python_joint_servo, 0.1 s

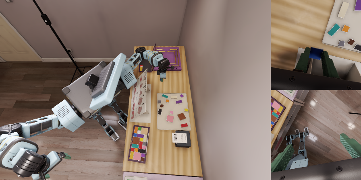R joints 25 134 31 89 138 -111 21, 358 -398 530, 0 0 -100, 0 -100 0, 110. L joints -34 62 79 129 90 -110 57, 241 529 198, 1 -1 -100, 71 -70 1, 28. Torso joints 413. Base. Camera 690 -109 1310, -41 30 -86, 69 72 -7
right.servo_j([0.437, 2.337, 0.534, 1.555, 2.401, -1.941, 0.375])
right.gripper.move(0.110)
left.servo_j([-0.597, 1.085, 1.387, 2.244, 1.565, -1.927, 0.999])
left.gripper.move(0.028)
torso.move(0.413)
base.move(0.000, 0.000, 0.000)

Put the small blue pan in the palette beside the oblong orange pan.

left.servo_j([-0.771, 0.953, 1.587, 2.246, 1.606, -1.927, 0.851])
left.gripper.move(0.024)
